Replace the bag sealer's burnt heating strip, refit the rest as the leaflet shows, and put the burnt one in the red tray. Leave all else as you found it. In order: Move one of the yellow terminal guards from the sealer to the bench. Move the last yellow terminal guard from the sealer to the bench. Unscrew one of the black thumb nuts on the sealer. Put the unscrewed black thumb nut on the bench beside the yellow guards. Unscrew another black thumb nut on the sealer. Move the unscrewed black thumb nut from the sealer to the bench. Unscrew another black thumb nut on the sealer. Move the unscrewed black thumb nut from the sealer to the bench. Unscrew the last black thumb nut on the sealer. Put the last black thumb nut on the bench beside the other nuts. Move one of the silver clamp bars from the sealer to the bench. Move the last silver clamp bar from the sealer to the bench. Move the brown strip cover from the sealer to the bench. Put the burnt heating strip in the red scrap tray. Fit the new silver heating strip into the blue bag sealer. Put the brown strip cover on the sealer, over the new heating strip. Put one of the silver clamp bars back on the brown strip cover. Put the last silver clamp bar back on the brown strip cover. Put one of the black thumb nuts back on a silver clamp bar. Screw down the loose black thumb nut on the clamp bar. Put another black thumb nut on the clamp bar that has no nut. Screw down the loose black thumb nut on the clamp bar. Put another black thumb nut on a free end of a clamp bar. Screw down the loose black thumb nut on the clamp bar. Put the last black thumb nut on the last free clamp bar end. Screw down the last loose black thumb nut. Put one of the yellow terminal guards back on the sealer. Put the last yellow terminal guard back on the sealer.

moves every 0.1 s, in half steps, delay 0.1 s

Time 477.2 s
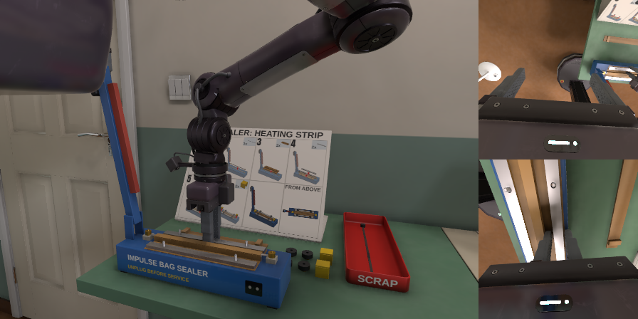C510 R486570394500600500536500593021e542469357 L403488452500600500594500465110e349412401

hold
hold
R499496497
R501492498500500500503
R501488498
R501484498
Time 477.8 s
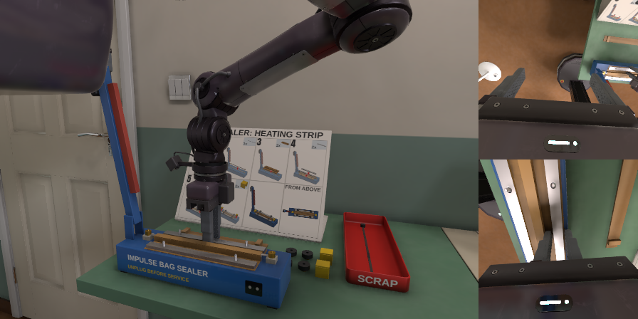C510 R486569394500600500536500593021e542469357 L404488452500600500594500465110e349412401

R501482498
R503480499500500500503
R513476502500500500495
R526474506
R547482508
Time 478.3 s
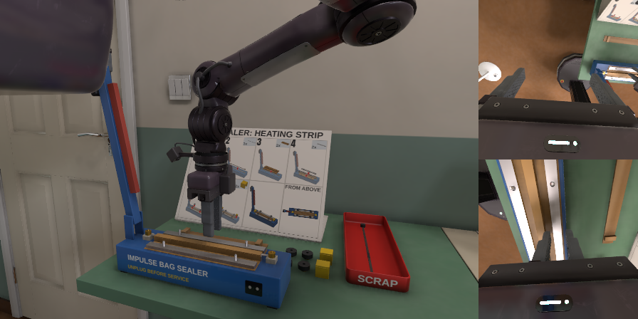C510 R487564394500600500536500593024e543467356 L403488452500600500594500465110e349412401

R570492508500500500515
R581498507502500501509
R587502505500500500514
R588506503e523486467
R581512502
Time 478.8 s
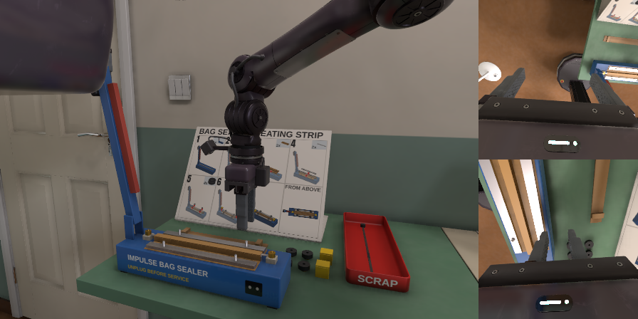C510 R506562397500600500536500593039e551463346 L404488452500600500594500465110e349412401

R568528498
R554548491
R535550493
R518542495
R505536498
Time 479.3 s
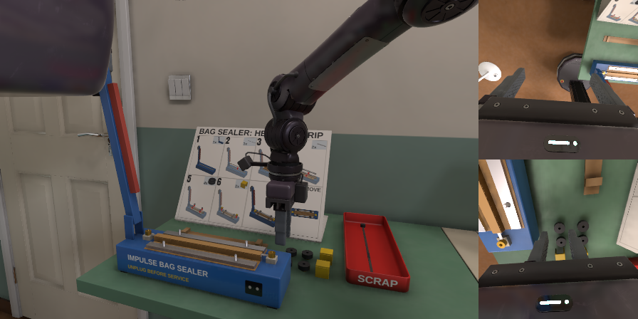C510 R523572397500600500536500593033e554465341 L404488452500600500594500465110e349412401

R502532496
R499522497
R501512498
R501504498502500501500
R499500497
